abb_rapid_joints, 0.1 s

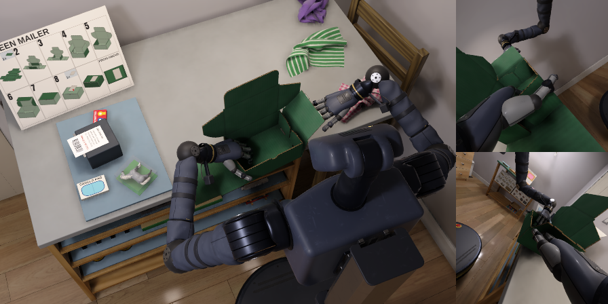R joints 21 42 -13 102 93 -90 -63, 446 -223 873, 0 20 -98, 0 98 20, 26, tips 55 104 74, 26 141 99, 2 148 109, -18 144 98, -40 123 85. L joints 18 30 -23 100 84 -77 -62, 441 98 807, -1 -32 -95, -3 95 -32, 6, tips 101 -63 71, 21 -82 126, 3 -84 125, -13 -81 121, -33 -82 110. Torso joints 670. Base. Camera -342 435 2307, 48 -18 -86, -35 -94 0
T_ROB_R: MoveAbsJ [21.3,42.2,-13.0,101.6,92.9,-90.3,-62.7], vmax, fine, tool0;
T_ROB_R: g_MoveTo 25.6;
T_ROB_R: Set_thumb [55.3,103.8,74.1];
T_ROB_R: Set_index [25.7,140.7,99.5];
T_ROB_R: Set_middle [1.7,147.9,108.7];
T_ROB_R: Set_ring [-18.0,144.4,98.4];
T_ROB_R: Set_little [-40.1,122.6,84.7];
T_ROB_L: MoveAbsJ [18.1,30.0,-23.4,99.8,84.4,-77.0,-61.5], vmax, fine, tool0;
T_ROB_L: g_MoveTo 5.8;
T_ROB_L: Set_thumb [100.6,-62.6,71.4];
T_ROB_L: Set_index [20.8,-82.4,125.8];
T_ROB_L: Set_middle [2.7,-84.4,124.5];
T_ROB_L: Set_ring [-12.8,-80.9,121.2];
T_ROB_L: Set_little [-32.8,-82.0,109.8];
Set_torso [669.6];
Set_base [0.0,0.0,0.0];

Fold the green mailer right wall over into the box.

T_ROB_R: MoveAbsJ [22.0,41.7,-13.5,101.3,93.0,-90.4,-62.8], vmax, fine, tool0;
T_ROB_R: g_MoveTo 30.1;
T_ROB_R: Set_thumb [67.8,92.2,81.6];
T_ROB_R: Set_index [25.3,136.6,104.7];
T_ROB_R: Set_middle [4.6,148.4,107.2];
T_ROB_R: Set_ring [-17.4,144.4,97.9];
T_ROB_R: Set_little [-39.7,123.4,84.4];
T_ROB_L: MoveAbsJ [19.3,29.3,-25.6,97.6,81.7,-77.8,-58.7], vmax, fine, tool0;
T_ROB_L: g_MoveTo 0.0;
T_ROB_L: Set_thumb [92.8,-75.1,69.8];
T_ROB_L: Set_index [23.2,-75.4,125.9];
T_ROB_L: Set_middle [0.9,-75.9,126.6];
T_ROB_L: Set_little [-32.8,-81.9,109.8];
Set_torso [668.8];
